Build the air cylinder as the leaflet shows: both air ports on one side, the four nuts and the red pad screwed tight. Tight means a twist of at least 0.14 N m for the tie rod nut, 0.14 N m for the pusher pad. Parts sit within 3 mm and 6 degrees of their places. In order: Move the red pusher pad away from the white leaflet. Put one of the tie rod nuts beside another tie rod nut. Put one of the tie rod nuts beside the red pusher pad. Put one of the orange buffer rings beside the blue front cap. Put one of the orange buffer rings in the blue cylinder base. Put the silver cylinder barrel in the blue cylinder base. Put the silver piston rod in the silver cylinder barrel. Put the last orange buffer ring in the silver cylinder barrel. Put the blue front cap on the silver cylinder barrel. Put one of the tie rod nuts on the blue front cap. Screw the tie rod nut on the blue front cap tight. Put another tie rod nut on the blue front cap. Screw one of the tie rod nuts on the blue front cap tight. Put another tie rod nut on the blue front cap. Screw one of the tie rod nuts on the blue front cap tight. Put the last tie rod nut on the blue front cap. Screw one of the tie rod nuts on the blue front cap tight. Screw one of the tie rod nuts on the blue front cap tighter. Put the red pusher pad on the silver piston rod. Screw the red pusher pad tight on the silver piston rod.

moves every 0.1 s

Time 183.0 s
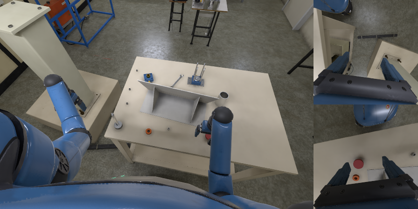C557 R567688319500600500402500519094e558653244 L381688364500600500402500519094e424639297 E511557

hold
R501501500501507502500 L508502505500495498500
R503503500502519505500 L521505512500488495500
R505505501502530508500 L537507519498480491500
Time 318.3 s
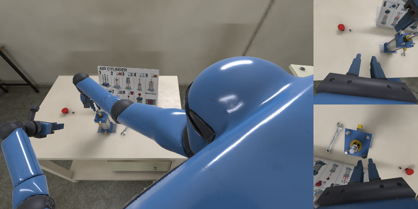C552 R410680381500600500412500453018e470613330 L372670347509582556599500484031e416627251 E452552

R491499491500442501500
R493500489500442501500
R496500488500442500500
R499500487500442500500
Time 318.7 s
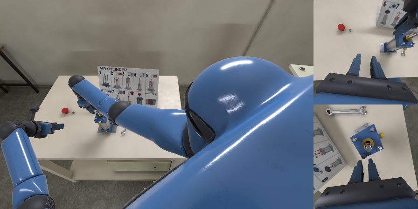C552 R406680378500600500471500404018e469614328 L372670347509582556599500484031e416627251 E452552

R502500488500442500500
R507500490500444500500
R511499497500455500500
R514500503500468500500
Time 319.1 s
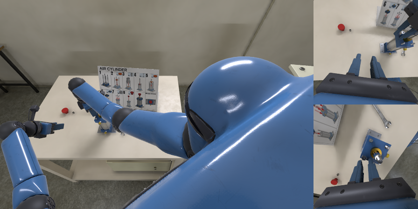C552 R408680373500600500553500415018e472620324 L372670347509582556599500484031e416627252 E452552

R509500504500482500500
R504500502
hold
hold
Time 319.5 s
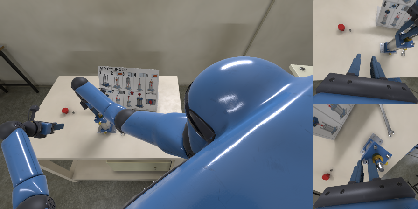C552 R411680374500600500571500429018e473622324 L372670347509582556599500484031e416627251 E452552

R501500499500500500482
hold
hold
hold
hold
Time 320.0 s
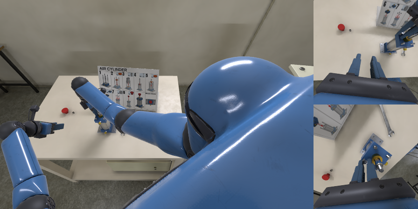C552 R411680374500600500571500429012e473622324 L372670347509582556599500484031e416627251 E452552

hold
R500500500500504500500
R500500501500525500500
R499500503500547500500
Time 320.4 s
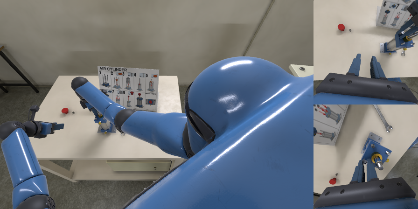C552 R411680375500600500550500413012e473622325 L372670347509582556599500484031e416628251 E452552

R499500504500557499500
R500500504500559499500
R501500504500558500500
R502500504500558500500
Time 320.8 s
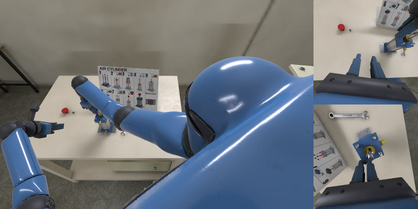C552 R410680377500600500463500407012e472620326 L372670347509582556599500484031e416627251 E452552

R503500503500558500500
R504500503500558500500
R504500502500558500500
R505500502500558500500
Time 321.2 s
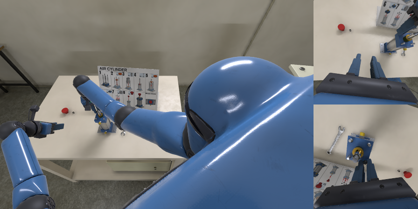C552 R412680378500600500408500460012e473620326 L372670347509582556599500484031e416627251 E452552

R505500501500558500500
R505499500500558500500
R505499499500558500500
R504499498500554500500
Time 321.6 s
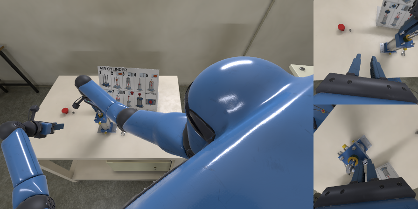C552 R414680378500600500412500547012e475622326 L372670347509582556599500484031e416627251 E452552

R503499498500533500500
R501499499500511500500
hold
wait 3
R501499500500500500514
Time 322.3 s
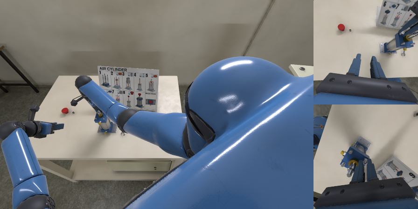C552 R414680377500600500429500571012e475623325 L372670347509582556599500484031e416627251 E452552

R501499500500500500506
hold
hold
R503500502500493499500
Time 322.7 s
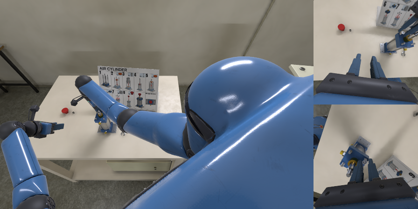C552 R414680377500600500430500571018e476623325 L372671347509582556599500484031e416627251 E452552

R505499508500481500500
R502499511500466500500
R496500510500453500500
R490500507500445500500
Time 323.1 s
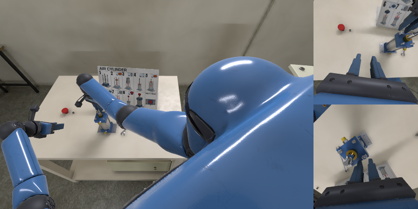C552 R414680382500600500404500529018e474619328 L372670347509582556599500484031e415628251 E452552

R487499502500442500500
R487499497500442500500
R489499494500442500500
R491499492500442500500
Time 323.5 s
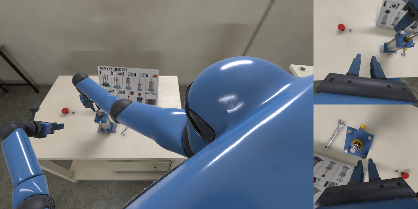C552 R410681381500600499412500453018e470613330 L372670347509582556599500484031e416627251 E452552

R492499490500442500500
R494500488500442501500
R497500487500442501500
R501500487500442500500
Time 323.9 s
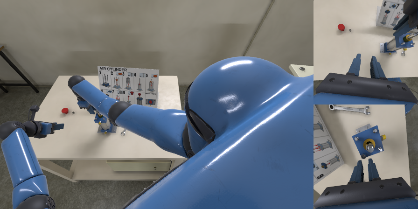C552 R406680376500600499493499400018e469615327 L372670347509582556599500484031e416627251 E452552

R504500489500442500500
R509500494500449500500
R513500501500461500500
R512500504500475500500
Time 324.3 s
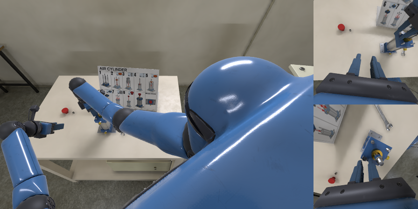C552 R410680374500600500564500423018e472621325 L372670347509582556599500484031e416627252 E452552

R506500502500489500500
hold
hold
hold
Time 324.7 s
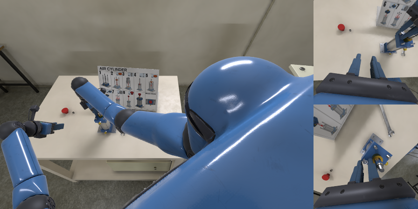C552 R411680374500600500571500429018e473622324 L372670347509582556599500484031e416627251 E452552

R501500500500500500482
hold
hold
hold
hold
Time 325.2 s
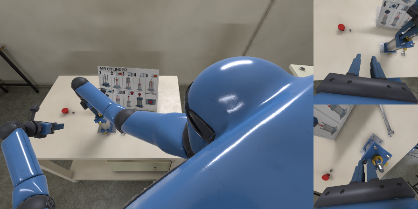C552 R411680374500600500571500429013e473622324 L372670347509582556599500484031e416627251 E452552

hold
R500500500500514500500
R499500502500537500500
R499499503500553500500
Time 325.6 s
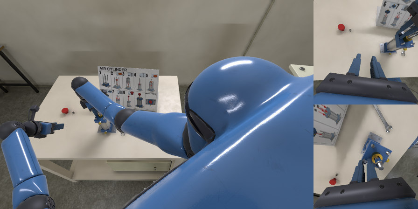C552 R411680375500600500549500413012e473621325 L372670347509582556599500484031e416627251 E452552

R499499504500558500500
R500499504500558500500
R501499504500558500500
R502499504500558500500
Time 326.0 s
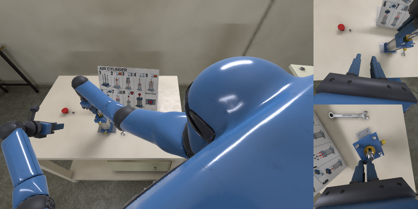C552 R410680377500600500463500407012e472620326 L372670347509582556599500484031e416627251 E452552

R503499503500558500500
R504499503500558500500
R504499502500558500500
R505499501500558500500
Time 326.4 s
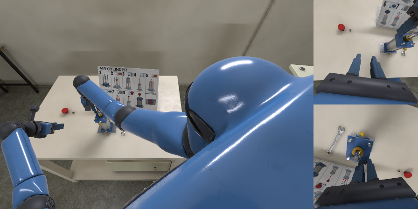C552 R412681378500600500404500471012e473620326 L372670347509582556599500484031e416627251 E452552

R505499500500558500500
R505499499500558500500
R505499498500558500500
R504499498500545500500
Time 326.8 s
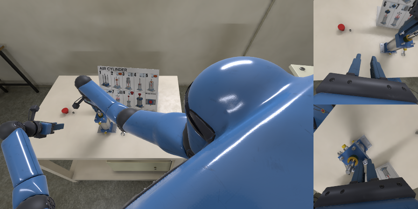C552 R414681378500600500412500547012e475622325 L372670347509582556599500484031e416627251 E452552

R502499499500521500500
hold
hold
R501499500500500500514
R501499500500500500506
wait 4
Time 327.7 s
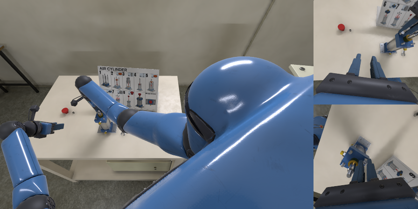C552 R414681377500600500430500571012e476623325 L372670347509582556599500484031e416627251 E452552

hold
hold
R501499501500498500500
R503500506500487500500
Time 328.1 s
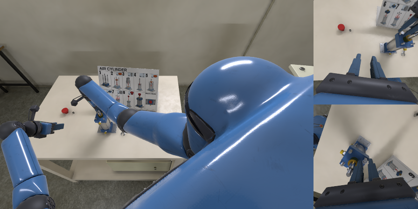C552 R414680378500600500429500570018e475623325 L372670347509582556599500484031e416627251 E452552

R504500511500474500500
R499500511500459500500
R493500508500448500500
R489499504500443500500
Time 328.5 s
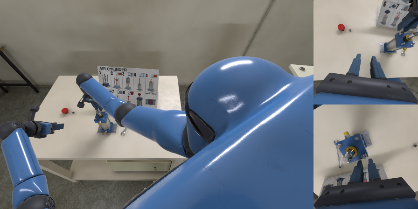C552 R413681382500600500400500508018e473618329 L372670347509582556599500484031e416627251 E452552

R487499500500442500500
R488499495500442500500
R489499492500442500500
R491499491500442500500
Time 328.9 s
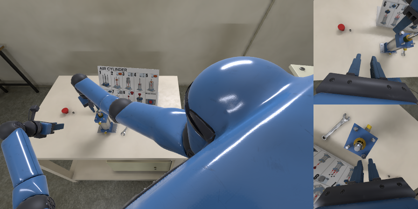C552 R408681380500600499432500427018e469612330 L372670347509582556599500484031e416627251 E452552

R493499490500442500500
R496500488500442500500
R498500487500442501500
R503500487500442501500
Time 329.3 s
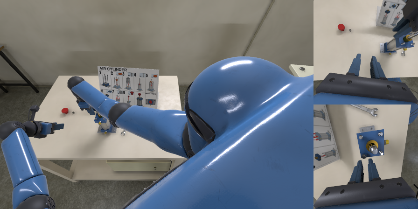C552 R406680375500600500515500401018e469615327 L372670347509582556599500484031e416627251 E452552

R507499490500444500500
R512500497500454500500
R513500503500467500500
R509500503500483500500
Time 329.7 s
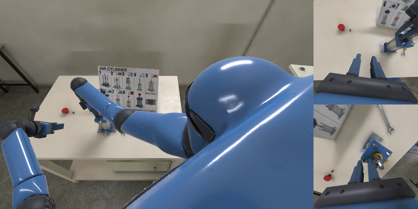C552 R410680374500600500569500428018e473621324 L372670347509582556599500484031e416627252 E452552

hold
hold
R501500500500500499500
hold
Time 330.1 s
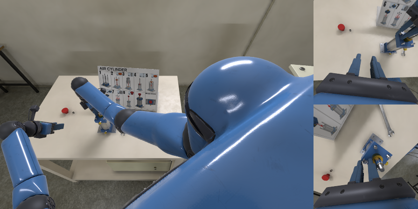C552 R411680374500600500571499429018e473622324 L372670347509582556599500484031e416627251 E452552

hold
R501500499500500500482
hold
hold
hold
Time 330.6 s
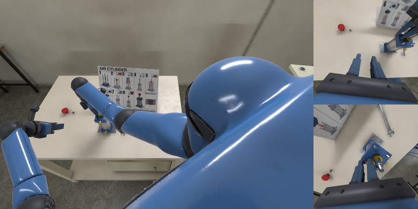C552 R411681374500600500571500429013e473622324 L372670347509582556599500484031e416627251 E452552

hold
hold
R501499500500504500500
R500500501500525500500
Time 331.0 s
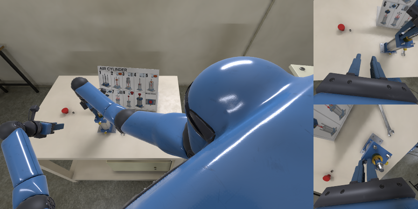C552 R411680374500600500565500424012e473622324 L372670347509582556599500484031e416627251 E452552

R499500503500547500500
R499500504500556500500
R500500504500558500500
R501500504500559500500
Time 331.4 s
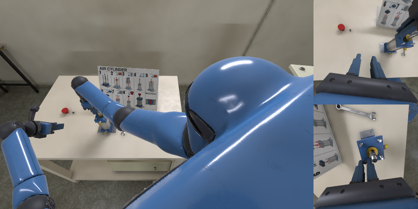C552 R410681376500600500496500400012e472620326 L372670347509582556599500484031e416628251 E452552

R502500504500559500500
R503500503500558500500
R504500503500558500500
R505500502500558500500
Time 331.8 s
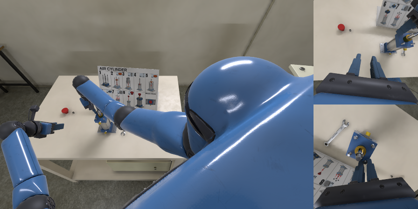C552 R411681378500600500413500450012e473619326 L372670347509582556599500484031e416627251 E452552

R505500501500558500500
R505500500500558500500
R505500499500558500500
R505500498500558500500
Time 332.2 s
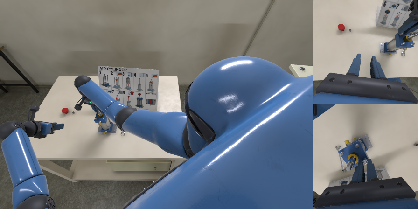C552 R413681378500600500407500537012e474621326 L372670347509582556599500484031e416627251 E452552

R504500498500554500500
R503500498500533500500
R501500499500511500500
hold
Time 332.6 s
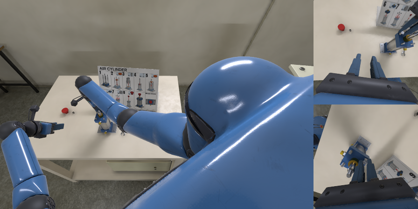C552 R414681377500600500430500571012e475623325 L372670347509582556599500484031e416627251 E452552

hold
R501500500500500500514
R501500500500500500506
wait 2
R502500499500497499500
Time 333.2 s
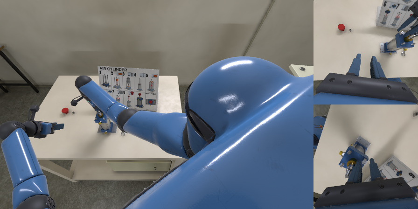C552 R414681378499600500430499571025e475623325 L372671347509582556599500484031e416627251 E452552

R505499504500487500500
R505498511500474500500
R500498512500459500500
R493499509500448500500
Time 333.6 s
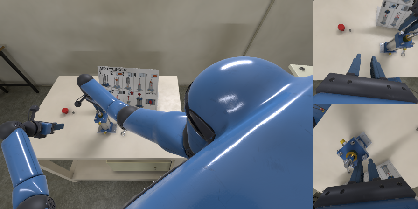C552 R415681381500600500408500539018e474620328 L372670347509582556599500484031e415628252 E452552

R488500505500443500500
R486500500500442500500
R487499495500442500500
R489498492500442500500
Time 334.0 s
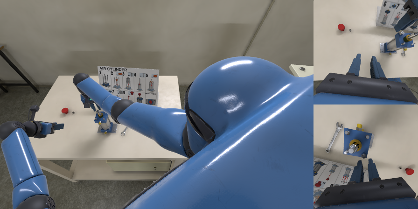C552 R410681382500600500412500453018e470613330 L372671347509582556599500484031e416627251 E452552

R491499491500442500500
R493500489500442500500
R496500488500442500500
R498500488500442500500
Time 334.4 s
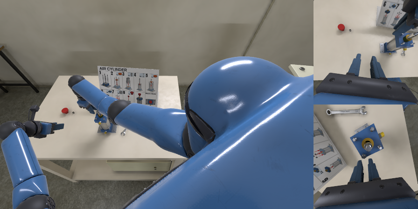C552 R406680378500600500470500404018e468613328 L372670347509582556599500484031e416628252 E452552

R503500488500442500500
R507499490500444500500
R512500496500454500500
R514500503500467500500
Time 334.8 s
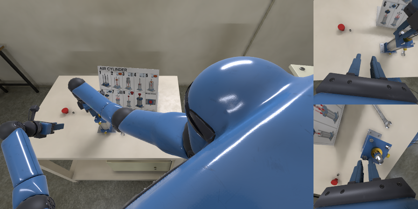C552 R408681373500600500553500415018e472620324 L372670347509582556599500484031e416627251 E452552

R509500504500483500500
R503500502500495500500
R501500500
hold
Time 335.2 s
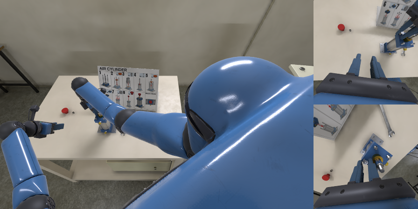C552 R411681374500600500571500429018e473622324 L372670347509582556599500484031e416627251 E452552

R500499499500500500482
hold
hold
hold
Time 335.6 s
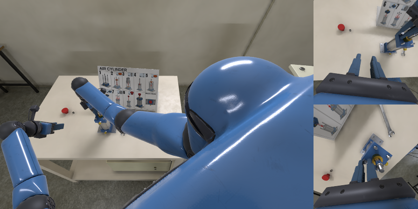C552 R411681374500600500571500429012e473622324 L372670347509582556599500484031e416627251 E452552

R500500500500504500500
R499500501500525500500
R498500503500547500500
R499500503500556500500
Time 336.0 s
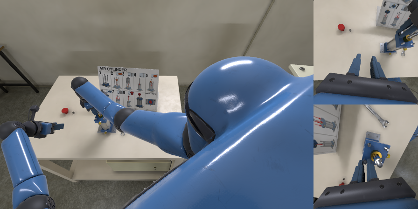C552 R410681375500600500529500404012e473621325 L372670347509582556599500484031e416627252 E452552

R499500504500558500500
R500500504500558500500
R501500504500558500500
R502500504500558500500
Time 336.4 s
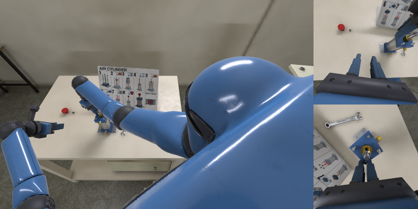C552 R410681377500600500453500412012e472619326 L372670347509582556599500484031e416628251 E452552

R503500503500558500500
R504500503500558500500
R504500502500558500500
R505500501501558500500
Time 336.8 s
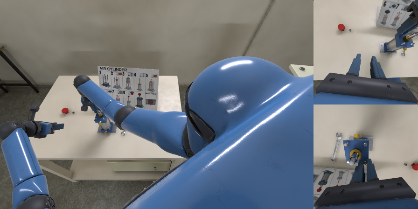C552 R412681378500600500400500493012e473620327 L372670347509582556599500484031e416627252 E452552

R505500500501558500500
R505500499500558500500
R505500498500554500500
R503500499500534500500
